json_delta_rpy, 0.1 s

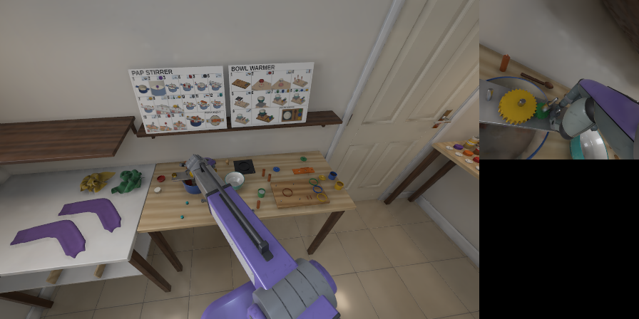R 768 -6 110, 6 -4 -100, 77 -63 7, 0, tips 16 35 121, 16 64 122, 7 32 73, -8 29 66, -17 31 58. Base. Camera 31 136 892, 66 -31 -69, -43 -90 0

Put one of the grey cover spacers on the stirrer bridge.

{"arm": {"grip": 0.04, "thumb": {"thumb_x": 0.0, "thumb_y": -4.2, "thumb_z": 0.0}, "index": {"index_x": -0.2, "index_y": 3.1, "index_z": 0.0}, "ring": {"ring_x": -0.1, "ring_y": 0.0, "ring_z": 2.0}}}
